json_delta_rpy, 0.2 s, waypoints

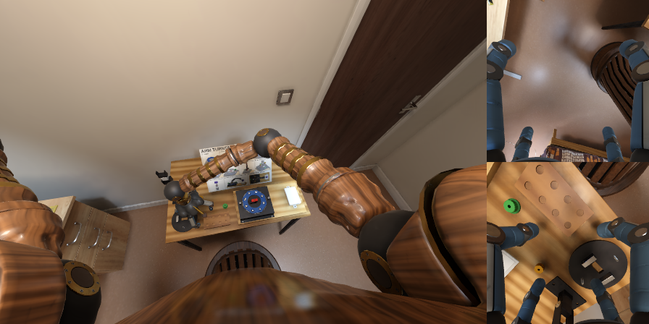R 400 206 97, -1 -9 -100, -4 99 -9, 124, tips 0 -72 179, 72 0 179, 0 72 179, -72 0 179. L 0 674 421, 0 -1 -100, 95 -32 1, 195, tips 0 110 179, 110 0 179, 0 -110 179, -110 0 179. Base. Camera 106 -4 989, 54 -8 -84, -13 -99 0

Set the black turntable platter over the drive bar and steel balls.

{"right": {"position": {"x": -4.1, "y": 54.2, "z": -7.9}, "rotation": {"roll": 3.4, "pitch": -0.4, "yaw": 0.5}, "thumb": {"thumb_x": 0.0, "thumb_y": -0.3, "thumb_z": 0.0}, "index": {"index_x": 0.4, "index_y": 0.0, "index_z": 0.0}, "middle": {"middle_x": 0.0, "middle_y": 0.3, "middle_z": 0.0}, "ring": {"ring_x": -0.4, "ring_y": 0.0, "ring_z": 0.0}}, "left": {"position": {"x": -0.1, "y": -0.1, "z": -0.3}}}
